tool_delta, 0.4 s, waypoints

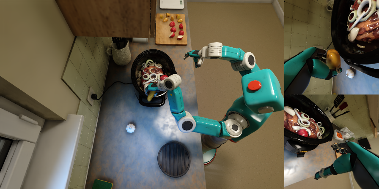R 240 677 529, 0 100 0, -66 0 75, 63, tips 10 -8 81, 14 69 82, 3 70 83, -8 70 80, -19 69 68. L 32 729 372, -17 95 -25, 83 0 -55, 22, tips 10 -14 82, 14 -46 83, 3 -47 83, -8 -44 81, -18 -41 72. Camera 958, -2 89 45, 100 2 0

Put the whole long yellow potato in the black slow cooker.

R500500500500500500500 L583492491496507487485t501476492i500513496m500509497r500504499
